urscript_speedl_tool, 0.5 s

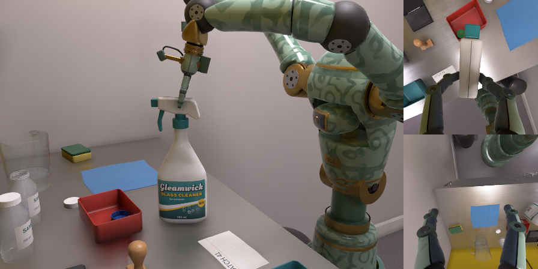R -23 78 1153, 0 100 0, 45 0 -89, 83, tips 0 -50 96, 0 49 97. L -43 142 712, -26 97 0, 2 1 100, 17, tips 0 12 95, 0 -16 96. Camera 405, 0 28 96, 100 1 0

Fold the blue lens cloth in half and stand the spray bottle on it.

speedl(in_tool([0.000, -0.001, 0.000, 0.00, 0.00, 0.00]), a=5) # right
rq_move(0) # right
set_thumb([0.000, 0.000, 0.000]) # right
set_index([0.000, 0.000, 0.000]) # right
speedl(in_tool([-0.002, -0.006, 0.011, 0.00, 0.00, 0.00]), a=5) # left
rq_move(248) # left
set_thumb([0.000, 0.000, 0.000]) # left
set_index([0.000, 0.000, 0.000]) # left
